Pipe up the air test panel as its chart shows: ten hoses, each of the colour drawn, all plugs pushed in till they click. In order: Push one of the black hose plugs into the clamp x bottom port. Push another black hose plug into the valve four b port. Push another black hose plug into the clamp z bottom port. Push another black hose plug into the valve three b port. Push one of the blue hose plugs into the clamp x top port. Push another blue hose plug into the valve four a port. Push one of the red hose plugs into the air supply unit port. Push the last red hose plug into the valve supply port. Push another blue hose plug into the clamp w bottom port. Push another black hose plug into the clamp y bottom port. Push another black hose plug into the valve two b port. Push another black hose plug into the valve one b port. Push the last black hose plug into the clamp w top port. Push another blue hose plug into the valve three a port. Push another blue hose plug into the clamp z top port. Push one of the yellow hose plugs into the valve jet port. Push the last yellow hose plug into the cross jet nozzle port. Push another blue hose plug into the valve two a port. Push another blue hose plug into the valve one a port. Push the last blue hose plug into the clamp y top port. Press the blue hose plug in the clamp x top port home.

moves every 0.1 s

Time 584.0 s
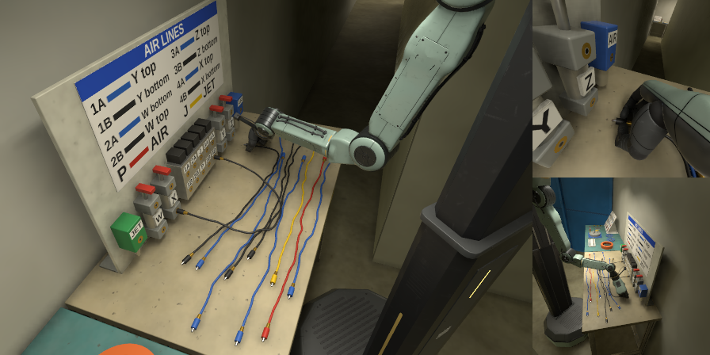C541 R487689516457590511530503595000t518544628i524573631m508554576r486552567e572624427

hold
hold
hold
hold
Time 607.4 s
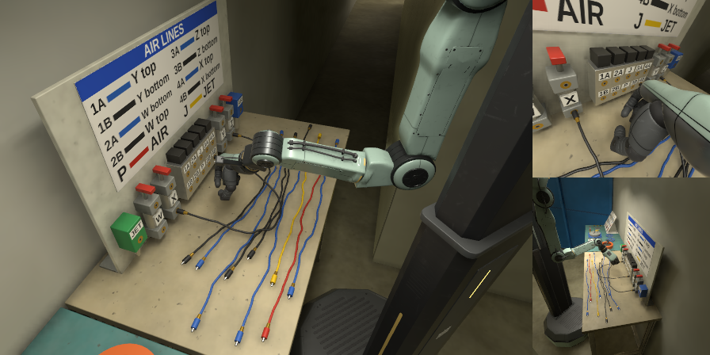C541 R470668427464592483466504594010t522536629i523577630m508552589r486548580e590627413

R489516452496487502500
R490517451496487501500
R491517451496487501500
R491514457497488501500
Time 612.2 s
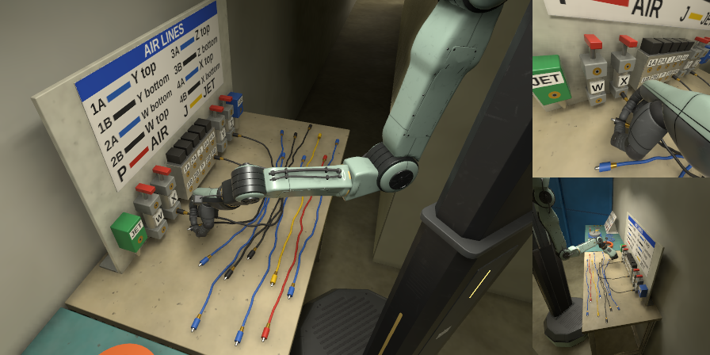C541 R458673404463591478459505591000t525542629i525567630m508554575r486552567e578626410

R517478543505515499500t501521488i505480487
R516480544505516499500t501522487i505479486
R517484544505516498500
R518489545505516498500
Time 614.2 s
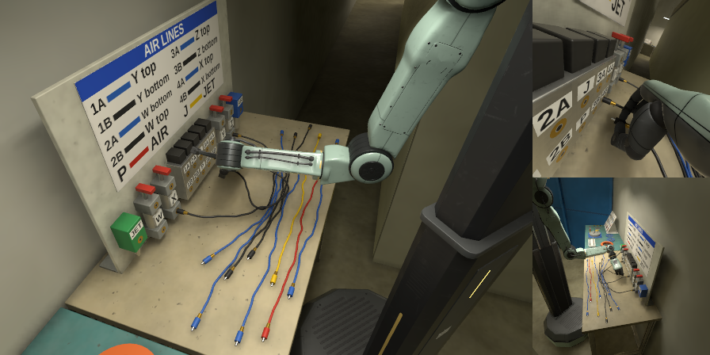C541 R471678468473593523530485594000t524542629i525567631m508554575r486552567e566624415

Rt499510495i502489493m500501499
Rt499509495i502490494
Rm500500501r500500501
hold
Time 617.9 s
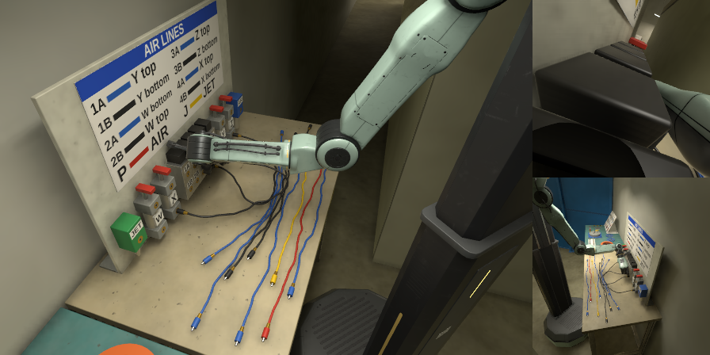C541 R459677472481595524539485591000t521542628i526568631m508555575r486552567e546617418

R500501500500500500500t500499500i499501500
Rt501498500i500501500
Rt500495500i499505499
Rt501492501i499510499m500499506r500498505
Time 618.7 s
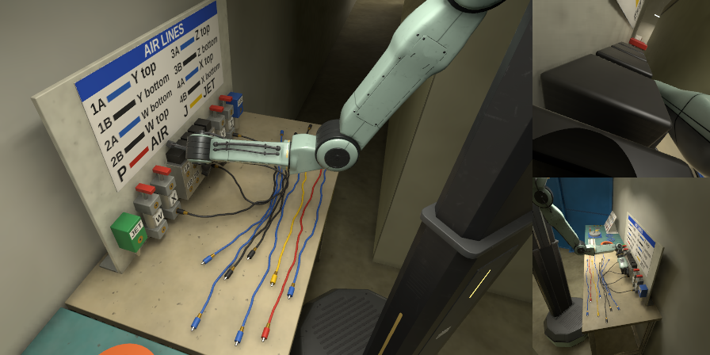C541 R459677472481595524539485591013t522535628i523579630m508554584r486550575e547617418

R507478490499497501500i500499500m499499505r500498505
R509475480499491502500i500497500m500499503
R511477473499487502500i500497501
R511482469499485502500
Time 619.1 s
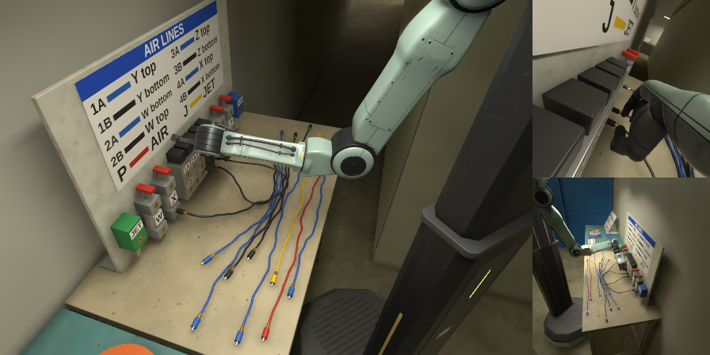C541 R463666464476595520529487595010t522536628i523578630m508552589r486548580e557622416

R510487467498484503500
R508490467498483503500
R507493466498483503500
R507494465498483503500
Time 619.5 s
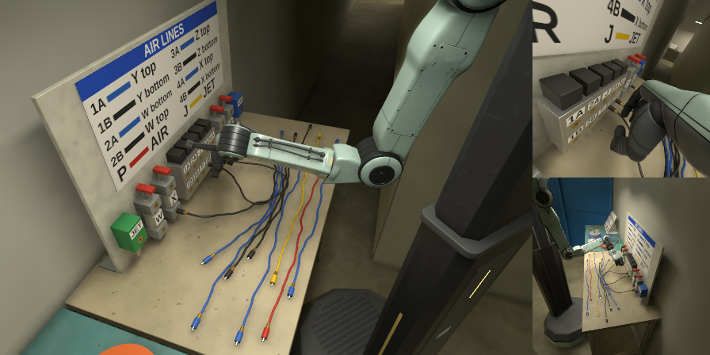C541 R467661449468594511504490599009t522536628i523577631m508552589r486548580e572625413

R507496466497483503500
R507499468496483502500
R506503468496483502500
R504507467497484502500
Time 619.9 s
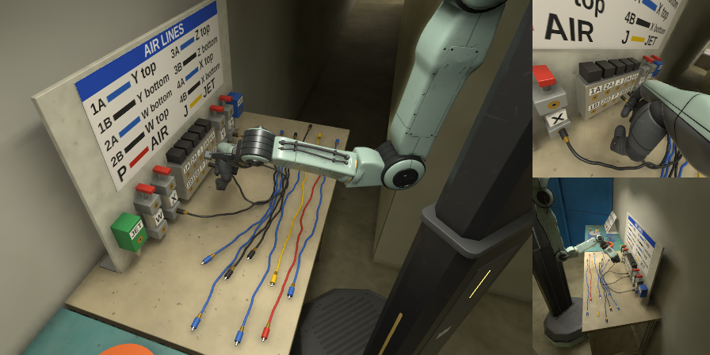C541 R470661433464593498479494598009t522536628i523577631m508552589r486548580e585627412

R504511466497484502500
R505515464496483502500
R505518464496483502500
R505520465496483502500
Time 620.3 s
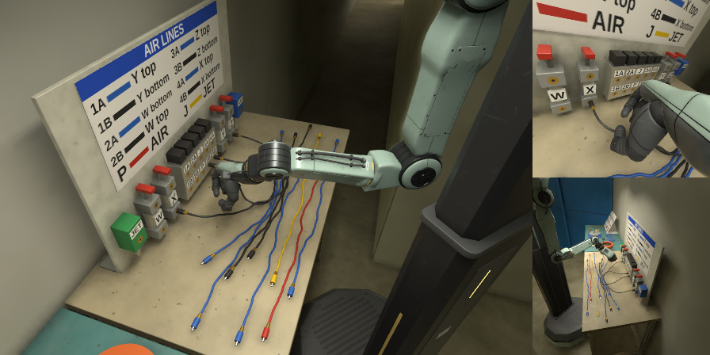C541 R472667417464592485455497589009t522536628i523577631m508552589r486548580e594627413

R506521466495483501500
R506521467495484501500
R506519470496485501500
R505515475497488500500
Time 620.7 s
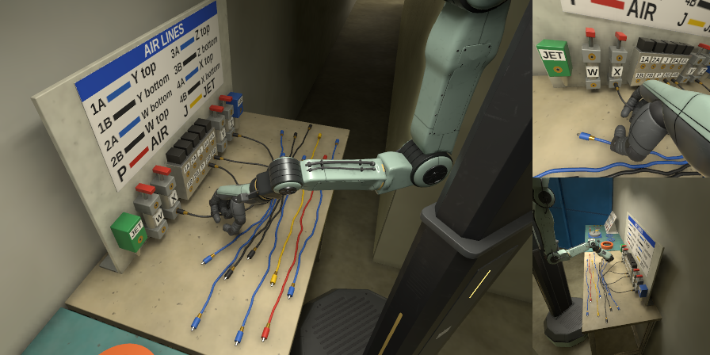C541 R475675402468590471435501576009t522536628i523577631m508552589r486548580e600626415

R504511482497491500500
R501505492
R500502499
hold
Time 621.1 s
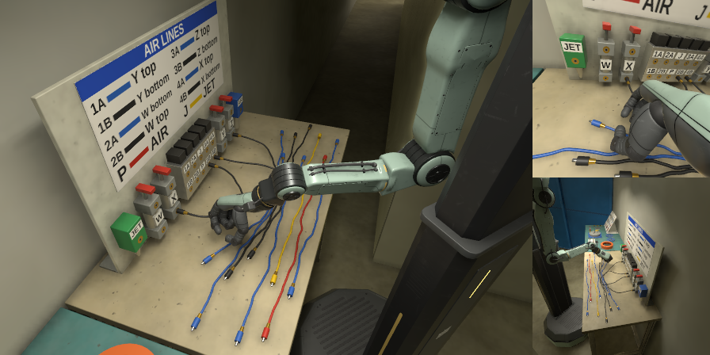C541 R476678397471590467429503570009t522536628i523577631m508552589r486548580e601626415

hold
hold
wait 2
R492503492500499500500
R484508484
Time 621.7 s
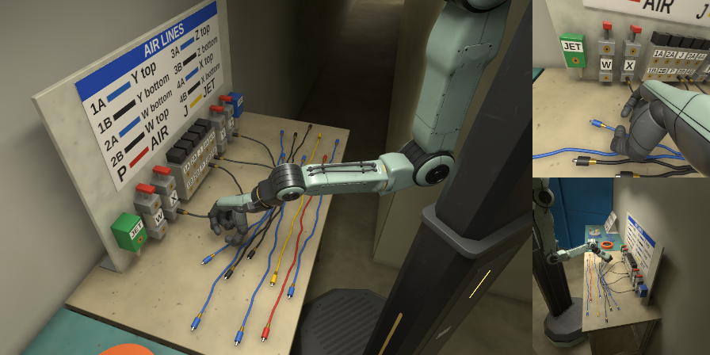C541 R475679396471590466429503570009t522536628i523577631m508552589r486548580e599626415

R478513480501499500500
R478517480
R486518487500499500500
R494516495
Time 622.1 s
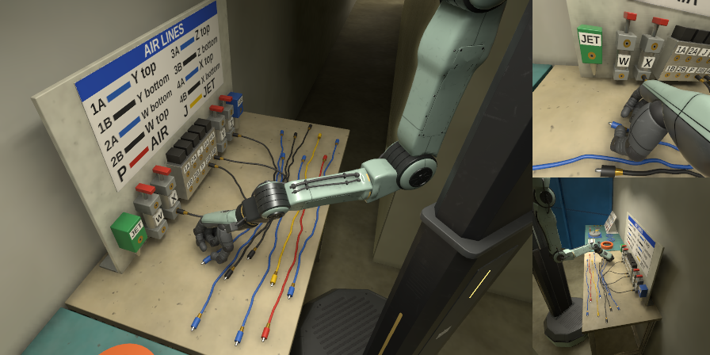C541 R466686388472590467428503569009t522536628i523577631m508552589r486548580e589627413

R499512499
R501509500
hold
hold
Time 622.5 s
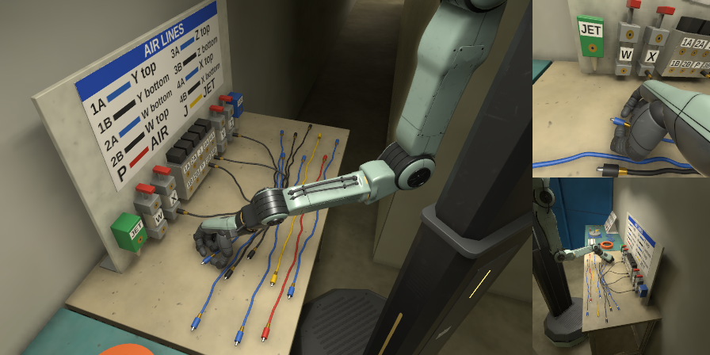C541 R466690388471590467428503569009t522536628i523577631m508552589r486548580e589627413

hold
R500503500t500502501i500496500
R500504500t500503501i501495500
R501504500t500503500
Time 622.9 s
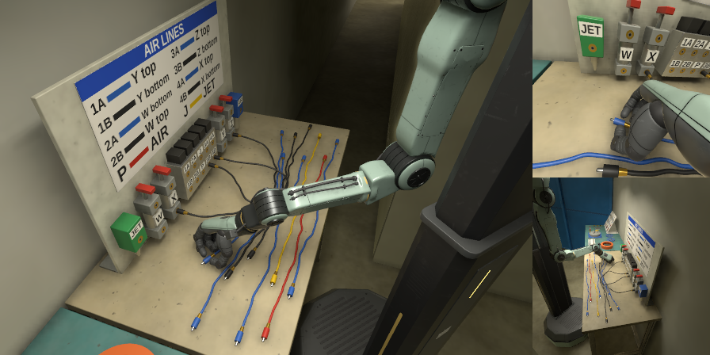C541 R466690388471590467428502569007t522537629i524575630m508552589r486548580e588627413

R501504499t500503500i501495500
Ri500496500
Ri500496501
Rt500501499i500498499
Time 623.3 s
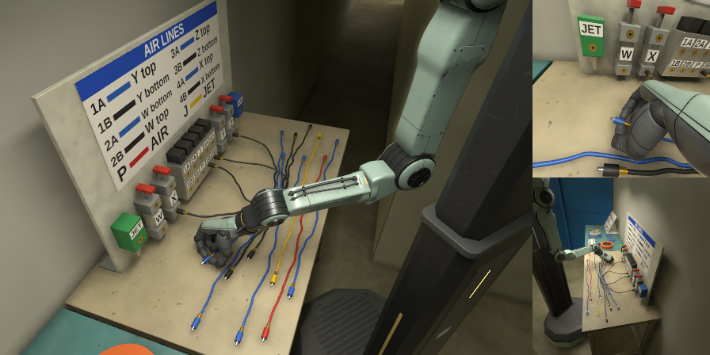C541 R466690387471590467428502569002t523540628i524569630m508552589r486548580e588627413

Rt501509495i502490494m500500497r500500497
Rt502518490i503483489m500500496r500500496
Rt502519490i503482490
Rt502521490i503481490m500500496r500500497
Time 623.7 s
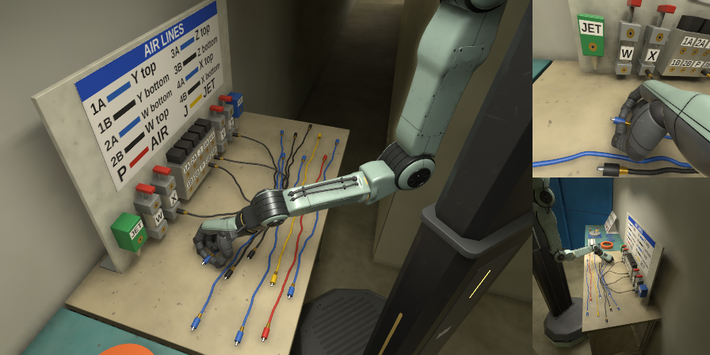C541 R466691387471590467428503569000t523541627i527568629m508552586r486548576e588627413

Ri502481489m500500496r500500497
Rm500500496r500500497
R500502501i504481488m500500496r500501497
R500501500m500500496r500501497
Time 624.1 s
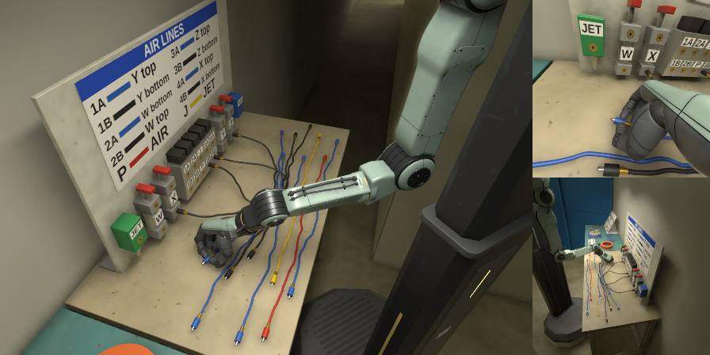C541 R466690387471590467428503569000t522542627i525567629m508552581r486549572e588627412

R500500500
R500499500m500501497r500501497
Rt503518491i504483490r500501497
Rt503514493i503486492m500501497r500501497
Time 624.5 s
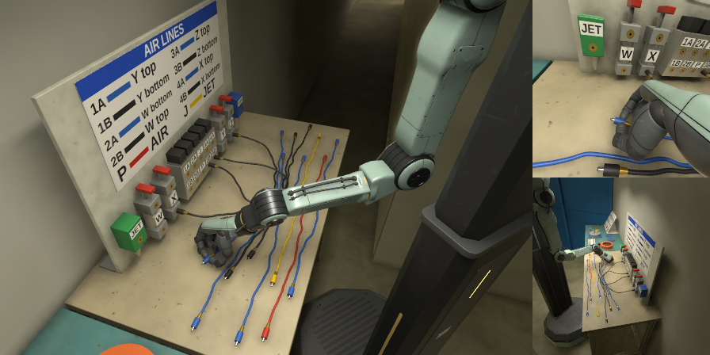C541 R466690387472590467428503569000t522542628i525567630m508553577r486550569e588627412

R500499500t502510496i502490495r500501497
Rt502508496i502492496m500501498r500502499
Rm500501500
hold
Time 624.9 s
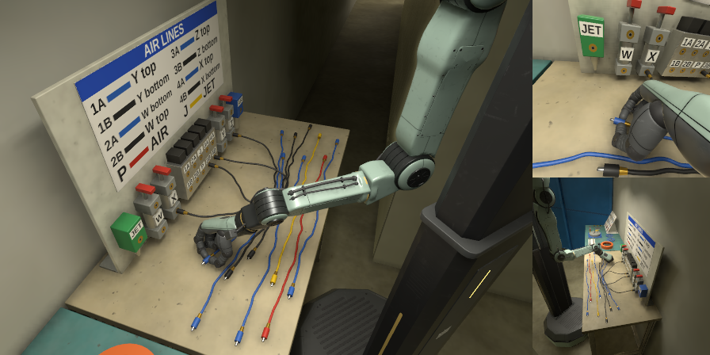C541 R466690387472590467428503569000t523541628i525567630m508554574r486552567e588627412

hold
R500496500e500497500
R500489500e500490500
R500484500e500483500
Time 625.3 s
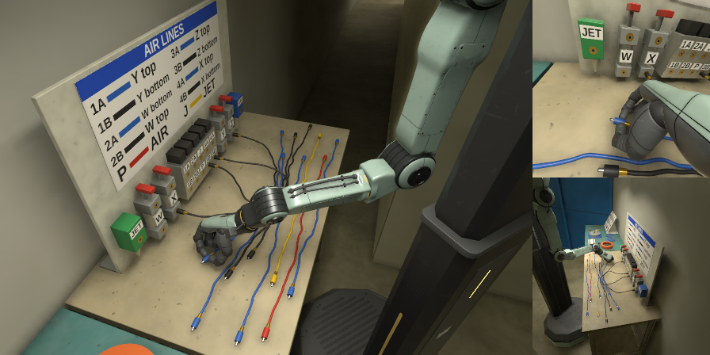C541 R466688387472590467428503569001t523541628i526567630m508555575r486552567e588625413

R500484500e500482500
R500489500e500488500
hold
hold
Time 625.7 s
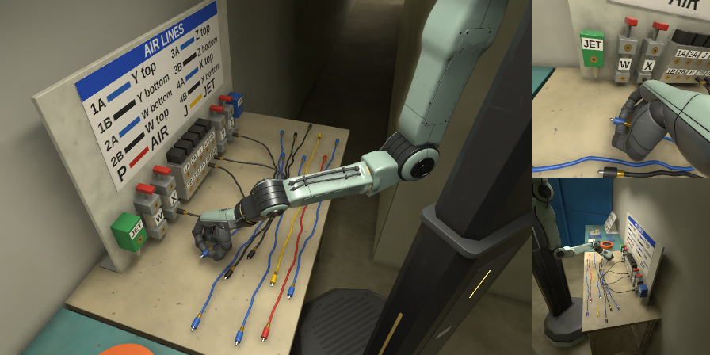C541 R466683387472590467428503569001t523541628i526567630m508555575r486552567e588620413

hold
hold
R500496502500504500500
R499492506501508500500
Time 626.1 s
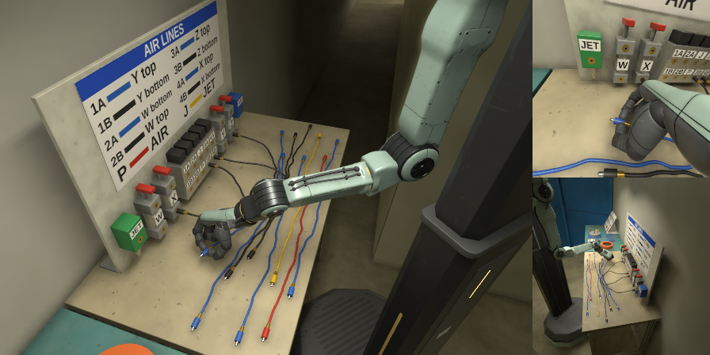C541 R466682388470590468431503572001t523541628i526567630m508555575r486552567e588620412

R499487509501512499500
R500484512501515499500
R500484513502516499500t502510496i501490495m500500501r500499501
R500483513502517498500t502512494i501488493
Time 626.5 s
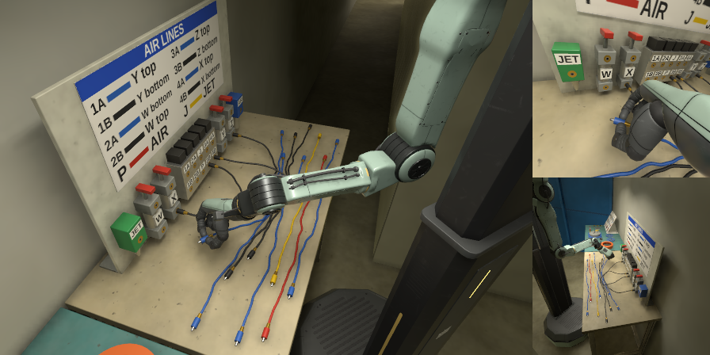C541 R466675394465591477449502586001t523541628i525567630m508555575r486552567e586620412

R499483513502517498500t502515493i502486492
R499482513502517498500t502517492i503485491
R499481512501517498500t503519490i504483489
R499481512501517498500t503521488i503481487
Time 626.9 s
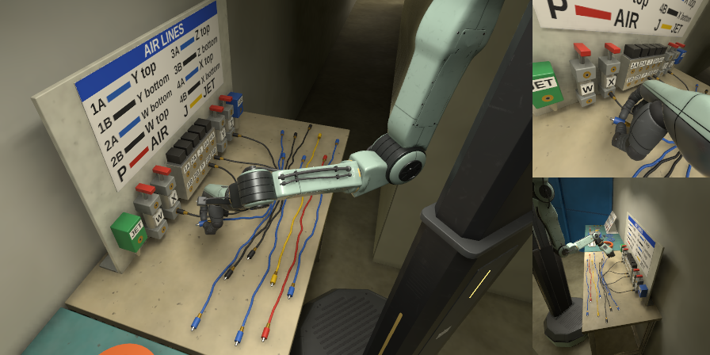C541 R465667400462592488473501596000t523542628i525567630m508555576r486551568e580619409

R500482512501517498500
R500482512501517498500
R499483513501517497500
R498484514501517497500
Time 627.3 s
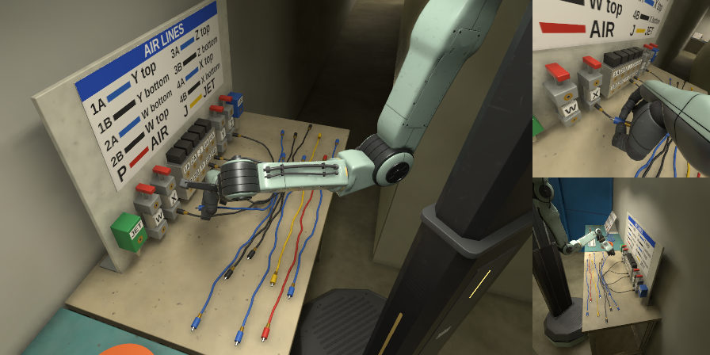C541 R465659406463593499499501600000t523542628i525567630m508555576r486551568e571618406

R497484514501517497500
R495484514501517497500
R490490516501517497500
R485496516500515498500t503519490i503482488
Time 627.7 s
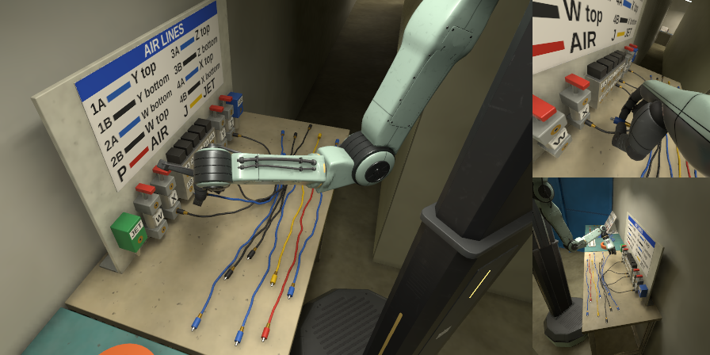C541 R461654413467594509524499597000t523542628i525567630m508555576r486551568e560615403

R482504513500510499500t503516492i503484490r500501499
R483509509t503517491i503483489
R490506504t503515492i503485491
Rt503517491i504483489
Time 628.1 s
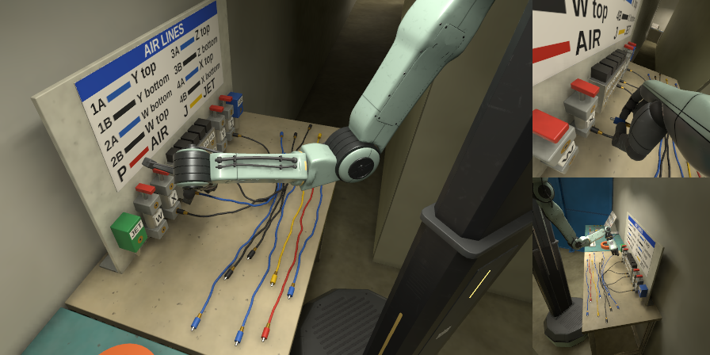C541 R455657416469594511530499595000t523542628i525567630m508555576r486552567e551612402

R500499500500500500500i503484490
Rt502512494i502487492m500500498r500500499
Rt502508497i502491495
Ri502491495m500500499
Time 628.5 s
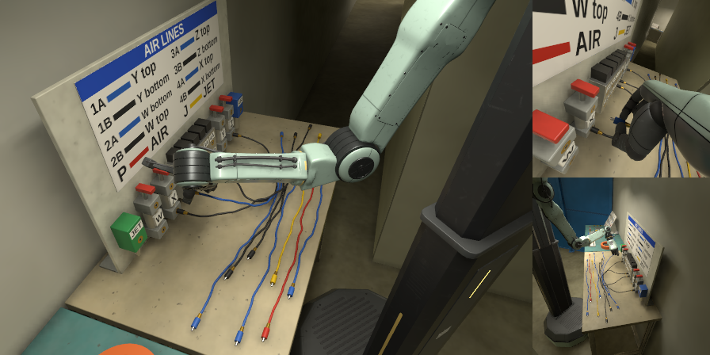C541 R456656416469594511530499595000t523542628i525567630m508555574r486552566e551612402

Rm500500501r500500501
hold
hold
hold
hold
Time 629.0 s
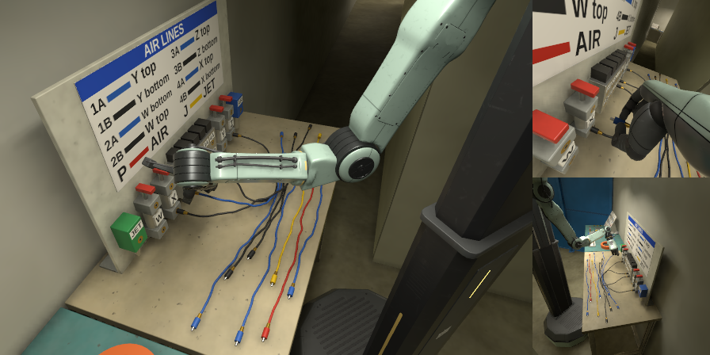C541 R456656416469594511530499595000t523542628i525567630m508555575r486552567e551612402

R499500500
R493499503499503498500
R486499506499505497500
R483500507499504497500t501510495i502490494
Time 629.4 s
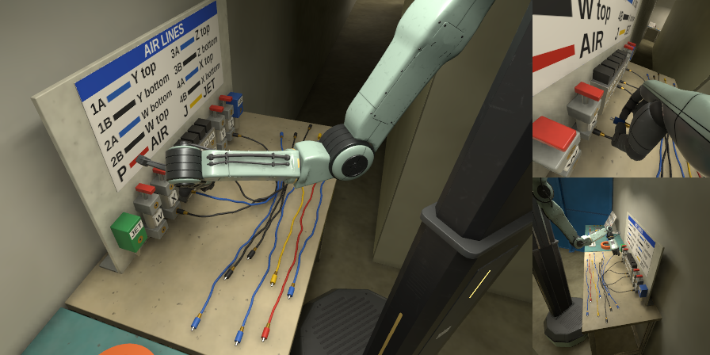C541 R452656418471595511534499594000t523542628i525567630m508555575r486552567e546610402

R484500507499503498500
R488499506
R492499504t502512495i503488493r500499500
R493499503t501508497i502491495
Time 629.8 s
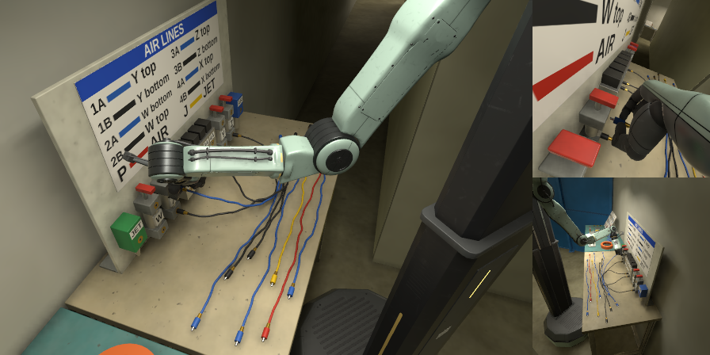C541 R447657420473596511536499593000t523542628i525567630m508555575r486552567e539606402

R493498503
R495499502t502509495i500490493
Rt503512494i502488492
R498499501t503514493i503486491
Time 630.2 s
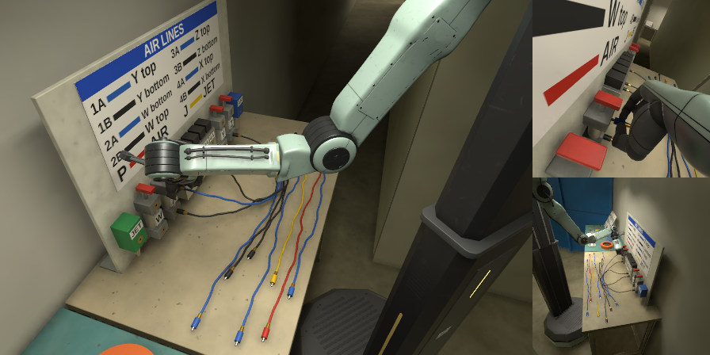C541 R445656421473596511536499593000t522542628i526567630m508555575r486552567e538605402

Rt503516492i502484490
Rt503519490i503482488
Rt504521489i504481487
Ri504480486
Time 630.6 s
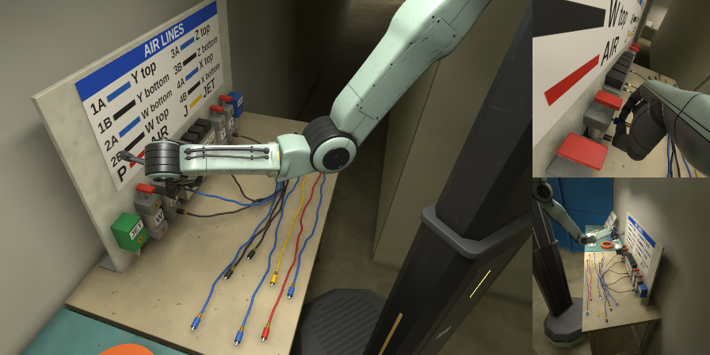C541 R445656421473596511536499593000t522542628i525567630m508555575r486552567e538605402

hold
R497499502500502500500
R494499503500504499500
R492499504500506499500
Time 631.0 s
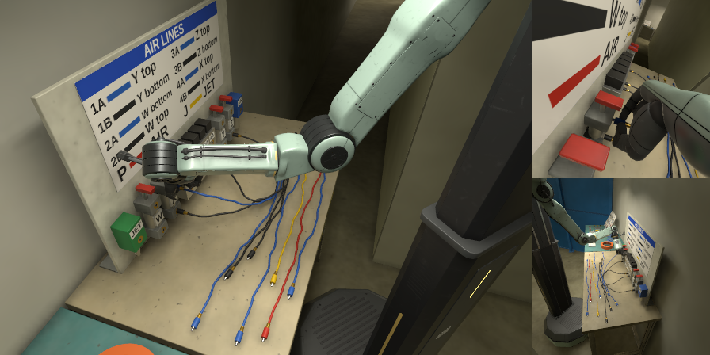C541 R445656421474596512538499592000t522542628i525567630m508555575r486552567e536604402

R490500505500506500500
R491500505500505500500
hold
R495499504499501500500
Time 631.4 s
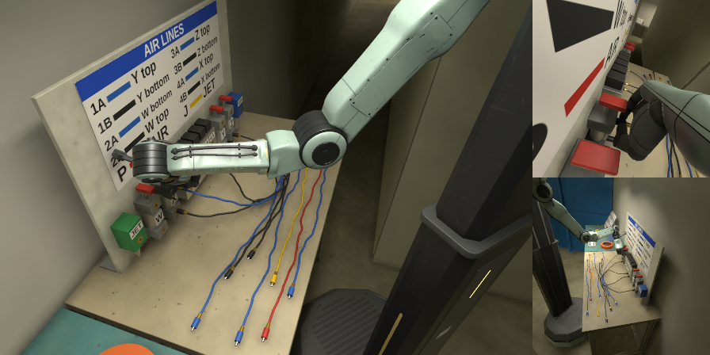C541 R443657421476596514544498590000t520542628i525568631m508555575r486552567e532601401

hold
Rt506519489i504481487
R496499503t503510495i502490494
R499499502t501500500i500499500
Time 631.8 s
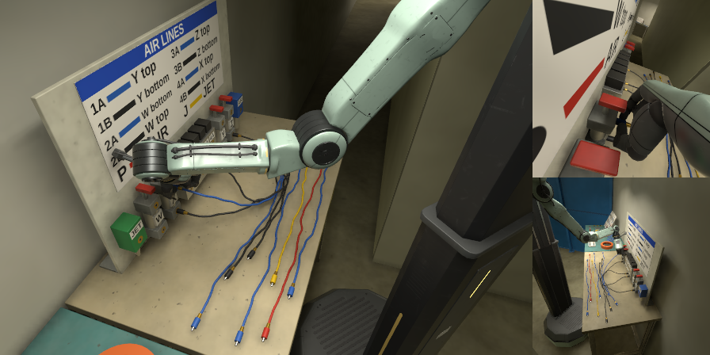C541 R443656421475596513544499590000t520542628i525567631m508555575r486552567e532601401

R500499502t500499500i500501500
hold
Rt501500500i500502500
Rt501499500i500502500
Rt501495500i499506500m500499501r500499501
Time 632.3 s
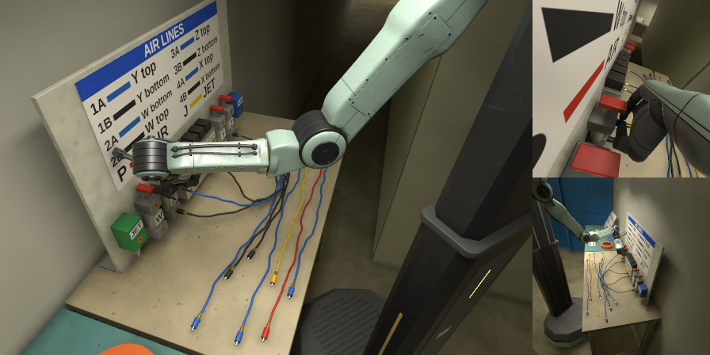C541 R443656422475596513544499590003t520539629i525569631m508555575r486552567e532601402

Rt502492502i499508500m500499506r500498506
Rt502494500i499506500m500499507r500499507
Rt501499500m500500507r500500508
R503493500t500503499m500500507r500499506
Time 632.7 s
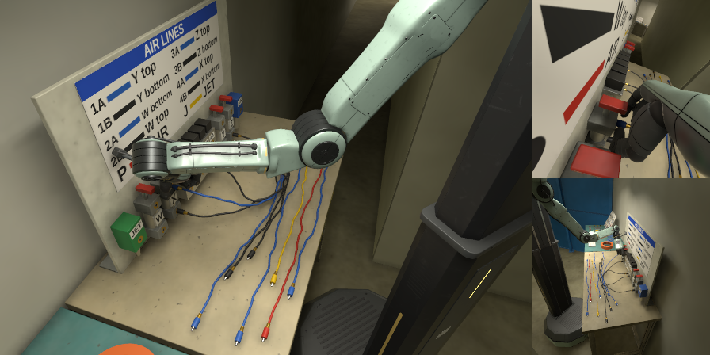C541 R443656422476596513544499590013t522533629i524577631m508553581r486550573e532601402

R507483500m500499506r500498505
R516481507498501502500m500499505r500499503
R527487518496503504500
R533495527495504505500
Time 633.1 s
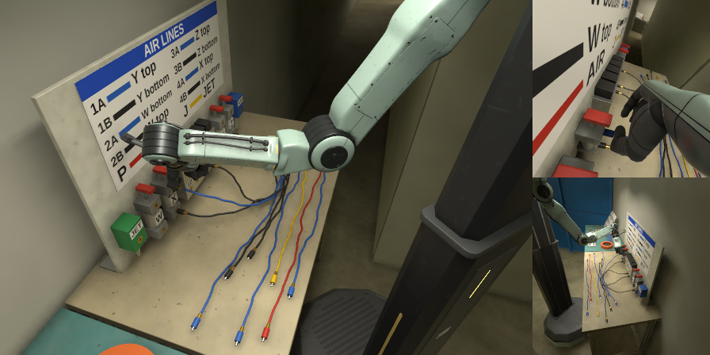C541 R450649425473596510546504589010t522536629i523577631m508552589r486548579e539606404

R534505534494504506500
R535513537493505506500
R534517536493505506500
R533517535494505507500
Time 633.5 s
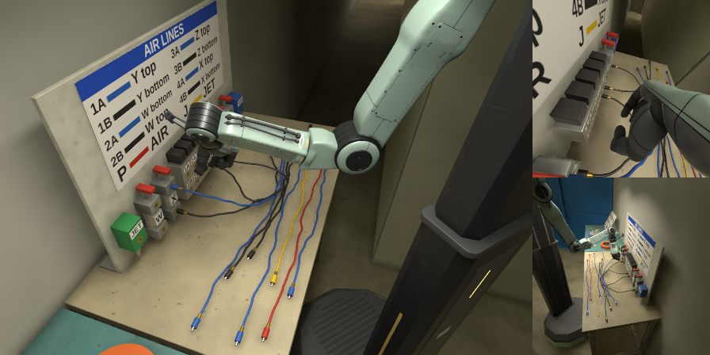C541 R464654440464593502551518584010t522536629i523577631m508552589r486549579e557615412

R533517536494506507500
R533515538495507506500
R531514538497509505500
R530514536499512504500
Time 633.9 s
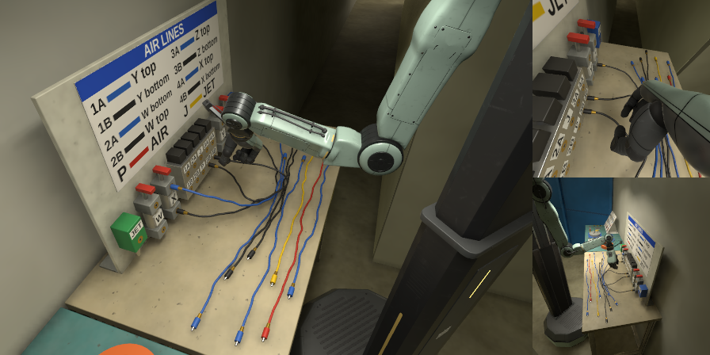C541 R477660455456590498556529578010t522536629i523577631m508552589r486549579e572618416

R531513534502514501500
R531511532504516499500
R527510528505517498500
R524511525506518496500
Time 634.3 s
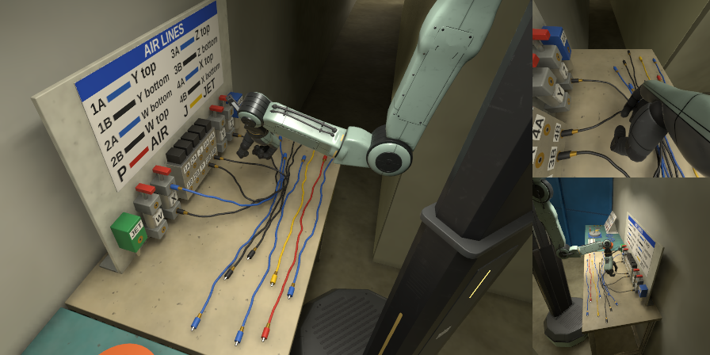C541 R491666472456589512573528562010t522536629i523577631m508552589r486549579e578619417

R522510525506518495500
R521510525505517495500
R521510524505517495500
R522509523505517494500
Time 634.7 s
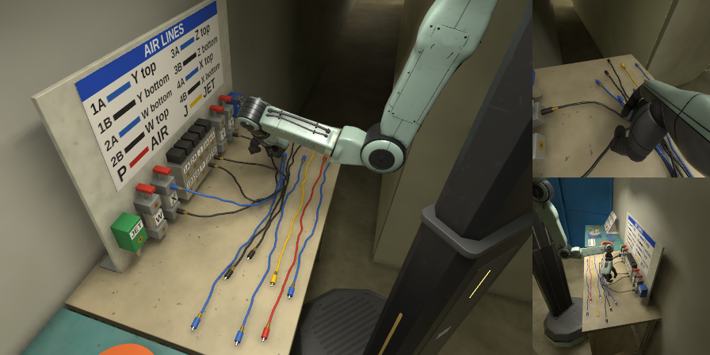C541 R501670484467590529589518542010t522536629i523577631m508552589r486549579e574619419

R523510524504517494500
R523510526504517494500
R522510526503516494500
R520509524503515494500
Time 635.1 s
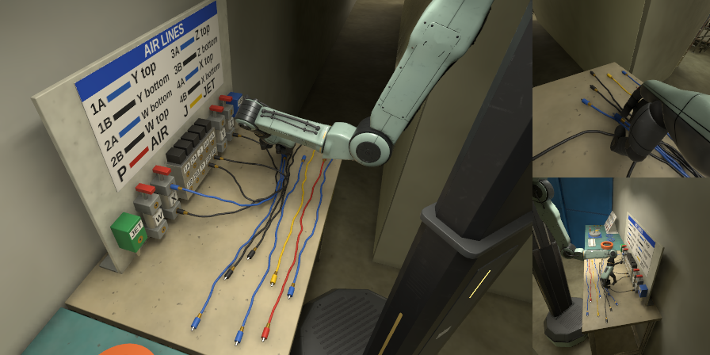C541 R512675496484590541598508519010t522536629i523577631m508552589r486549579e568617424

R516508520502513495500
R511506514501509497500
hold
R501500501
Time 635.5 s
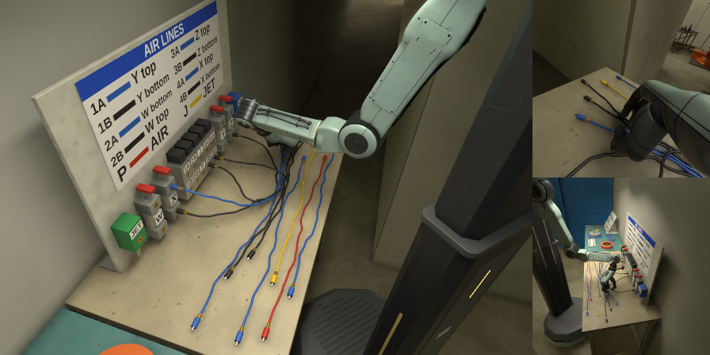C541 R518678503495590544600503506010t522536629i523577631m508552589r486549579e564615428

hold
hold
hold
hold
hold
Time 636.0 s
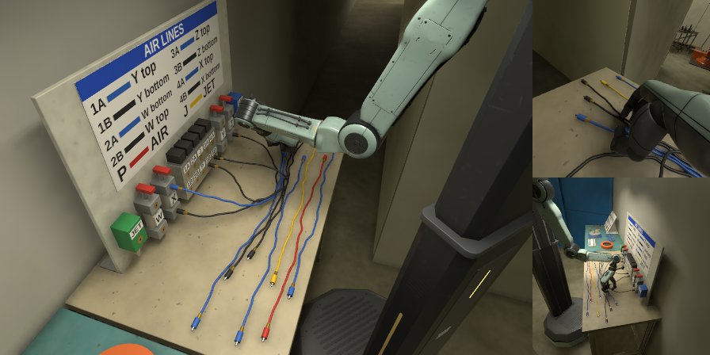C541 R518678503495590544600503506010t522536629i523577631m508552589r486549579e564615428

R500502511500501499500
R500505524500502499500
R500508536500503500500
R500510542500503500500
